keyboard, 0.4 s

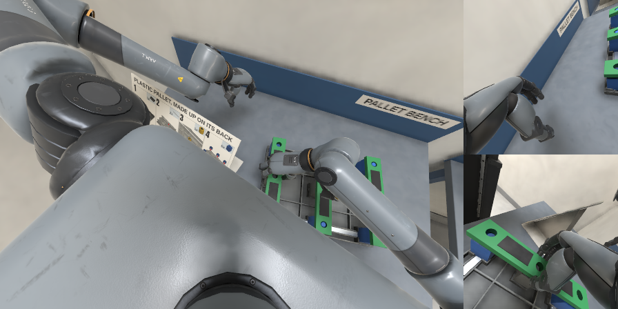R 146 578 157, 0 100 -1, -98 0 21, 42, tips 16 17 123, 26 75 125, 6 75 125, -13 42 56. L 32 516 428, 1 100 0, -79 1 -61, 60, tips 16 -8 124, 27 -85 125, 6 -85 125, -13 -40 66. Base. Head 36 68. Camera 688, 0 93 37, 100 0 0

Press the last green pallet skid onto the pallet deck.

R> d1 f10 x15
